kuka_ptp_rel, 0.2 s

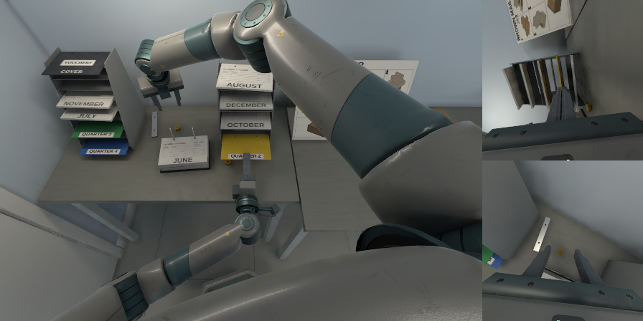R joints 91 -2 -120 54 -91 53 -122, 817 33 142, 37 2 -93, 6 -100 0, 61. L joints 20 3 -80 93 -63 -62 -6, 537 -180 79, 95 -31 -8, -8 3 -100, 1. Torso joints 742. Base. Camera 124 -22 715, 53 -18 -83, -31 -95 0

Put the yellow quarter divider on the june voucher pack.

R: PTP_REL {A1 -0.04, A2 -0.03, A3 0.00, A4 -0.08, A5 0.01, A6 0.00, A7 -0.05}
L: PTP_REL {A1 -2.64, A2 1.89, A3 -1.10, A4 4.23, A5 -1.80, A6 -1.78, A7 -1.45}
L: GRIP(0.0)
